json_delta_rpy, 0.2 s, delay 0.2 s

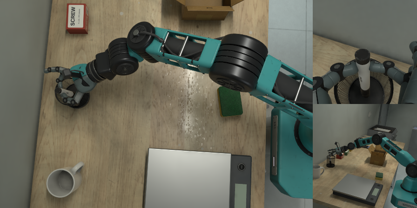R 802 -62 116, 81 38 -44, 42 -91 0, 11, tips 0 -16 108, 19 65 122, 0 11 109, -19 71 120. Camera 519 59 985, 1 -12 -99, -100 -6 0

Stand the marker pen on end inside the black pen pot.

{"arm": {"grip": 0.15, "thumb": {"thumb_x": 0.0, "thumb_y": -2.6, "thumb_z": 0.0}, "index": {"index_x": 0.0, "index_y": 1.1, "index_z": -0.9}, "middle": {"middle_x": 0.0, "middle_y": 3.2, "middle_z": -0.5}}}
